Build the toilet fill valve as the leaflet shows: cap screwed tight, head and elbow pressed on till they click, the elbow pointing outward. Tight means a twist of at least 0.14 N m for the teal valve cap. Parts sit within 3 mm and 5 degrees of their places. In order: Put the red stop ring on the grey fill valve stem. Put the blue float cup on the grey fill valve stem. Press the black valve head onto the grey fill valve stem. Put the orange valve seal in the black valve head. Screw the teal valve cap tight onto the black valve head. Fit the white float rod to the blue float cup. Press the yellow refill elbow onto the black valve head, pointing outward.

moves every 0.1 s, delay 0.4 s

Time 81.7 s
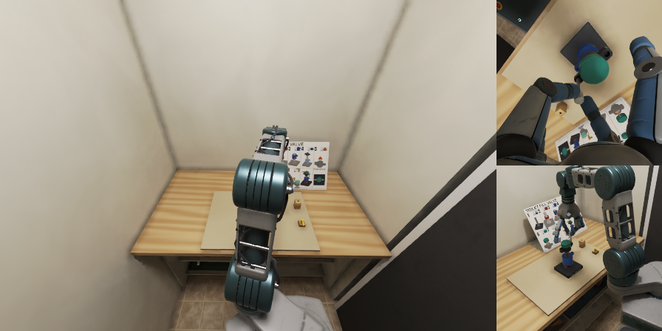C537 R523631379500600503499497600007t500488656i598500655m500515656r403500656e507555307

R500505500
R500506500
R500506500
R500505500
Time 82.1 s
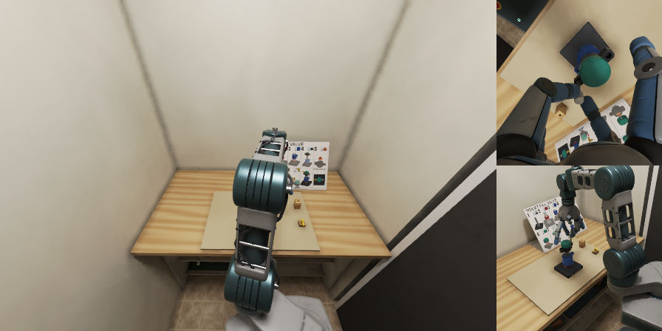C537 R523634379500600503499497600007t500488656i598500655m500515656r403500656e507555308

R500505500
R500506500
R500506500
R501506500
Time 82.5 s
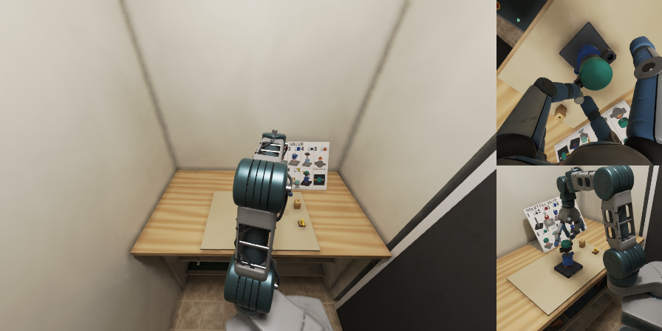C537 R523636379500600502499498600007t500488656i598500655m500515656r403500656e507555308

R501505500
R500505500
R500506500
R500506500
